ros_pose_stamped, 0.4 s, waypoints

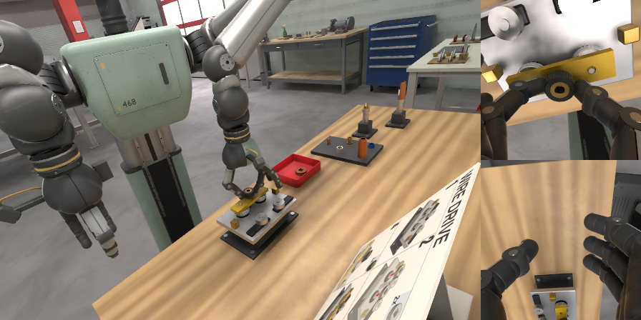R 453 -241 204, 0 0 -100, -99 -16 0, 44, tips 0 -32 145, 23 30 147, 0 30 146, -23 30 147. L 422 86 114, 0 0 -100, -21 -98 0, 22, tips 0 20 144, 23 -78 145, 0 -20 146, -23 -78 145. Base. Camera 897 -206 497, -76 46 -46, 58 79 -17
right_pose: {position: {x: 0.4531, y: -0.2410, z: 0.2043}, orientation: {x: -0.761, y: 0.649, z: 0.000, w: 0.002}}
right_gripper: {position: 0.0439}
right_thumb: {thumb_x: 0.0000, thumb_y: -0.0317, thumb_z: 0.1450}
right_index: {index_x: 0.0230, index_y: 0.0303, index_z: 0.1468}
right_middle: {middle_x: 0.0000, middle_y: 0.0299, middle_z: 0.1462}
right_ring: {ring_x: -0.0230, ring_y: 0.0296, ring_z: 0.1469}
left_pose: {position: {x: 0.4224, y: 0.0861, z: 0.1137}, orientation: {x: -0.995, y: 0.104, z: 0.000, w: 0.002}}
left_gripper: {position: 0.0220}
left_thumb: {thumb_x: 0.0000, thumb_y: 0.0197, thumb_z: 0.1439}
left_index: {index_x: 0.0230, index_y: -0.0777, index_z: 0.1448}
left_middle: {middle_x: 0.0000, middle_y: -0.0200, middle_z: 0.1457}
left_ring: {ring_x: -0.0230, ring_y: -0.0778, ring_z: 0.1450}
base: {forward: 0.0000, left: 0.0000, turn_left: 0.000}

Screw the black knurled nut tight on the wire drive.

right_pose: {position: {x: 0.4531, y: -0.2408, z: 0.2044}, orientation: {x: -0.761, y: 0.649, z: -0.001, w: 0.002}}
right_gripper: {position: 0.0440}
right_thumb: {thumb_x: 0.0000, thumb_y: -0.0314, thumb_z: 0.1450}
right_index: {index_x: 0.0230, index_y: 0.0310, index_z: 0.1464}
right_middle: {middle_x: 0.0000, middle_y: 0.0301, middle_z: 0.1461}
right_ring: {ring_x: -0.0230, ring_y: 0.0295, ring_z: 0.1469}
left_pose: {position: {x: 0.4233, y: 0.0866, z: 0.1149}, orientation: {x: -0.990, y: 0.138, z: 0.001, w: 0.003}}
left_gripper: {position: 0.0071}
left_thumb: {thumb_x: 0.0000, thumb_y: -0.0111, thumb_z: 0.1279}
left_index: {index_x: 0.0230, index_y: -0.0781, index_z: 0.1446}
left_middle: {middle_x: 0.0000, middle_y: 0.0239, middle_z: 0.1187}
left_ring: {ring_x: -0.0230, ring_y: -0.0779, ring_z: 0.1449}
